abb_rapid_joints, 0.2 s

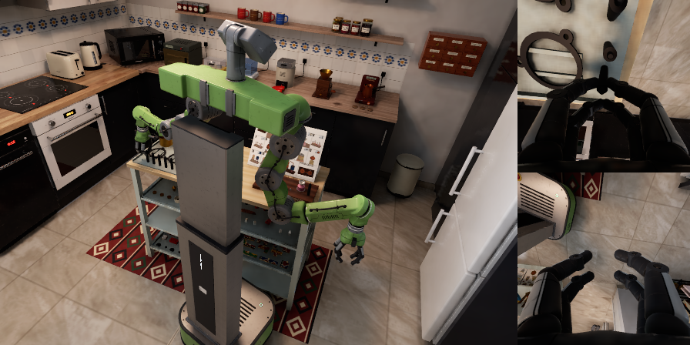R joints 70 -17 25 108 109 154 106, 151 -498 92, -9 -4 -100, 43 -90 0, 31, tips 18 -24 147, 18 23 146, -18 24 147, -18 -24 146. L joints 81 43 4 43 145 102 87, 147 776 72, -4 10 -99, -94 -35 0, 8, tips 19 10 146, 18 -14 146, -18 -5 145, -18 4 145. Torso joints 819. Base. Camera -802 -678 1109, 68 46 -58, 59 -81 6
T_ROB_R: MoveAbsJ [70.4,-16.9,25.1,107.7,108.5,153.5,106.4], vmax, fine, tool0;
T_ROB_R: g_MoveTo 31.0;
T_ROB_R: Set_thumb [18.3,-23.6,146.5];
T_ROB_R: Set_index [18.4,23.4,146.3];
T_ROB_R: Set_middle [-18.4,23.9,146.8];
T_ROB_R: Set_ring [-18.4,-23.6,146.4];
T_ROB_L: MoveAbsJ [81.5,42.6,4.4,42.8,144.9,102.3,87.2], vmax, fine, tool0;
T_ROB_L: g_MoveTo 7.5;
T_ROB_L: Set_thumb [19.0,9.8,145.7];
T_ROB_L: Set_index [18.4,-13.7,145.7];
T_ROB_L: Set_middle [-18.4,-4.7,145.1];
T_ROB_L: Set_ring [-18.4,4.5,145.1];
Set_torso [818.8];
Set_base [0.0,0.0,0.0];

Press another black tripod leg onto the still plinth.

T_ROB_R: g_MoveTo 30.8;
T_ROB_R: Set_thumb [18.3,-23.2,146.5];
T_ROB_R: Set_index [18.4,22.7,146.2];
T_ROB_R: Set_middle [-18.4,23.8,146.9];
T_ROB_R: Set_ring [-18.4,-23.9,146.5];
T_ROB_L: g_MoveTo 0.0;
T_ROB_L: Set_thumb [18.8,-19.0,127.7];
T_ROB_L: Set_index [18.4,26.7,119.3];
T_ROB_L: Set_middle [-18.4,32.7,116.4];
T_ROB_L: Set_ring [-18.4,-32.8,115.7];
Set_base [-0.1,0.1,0.0];
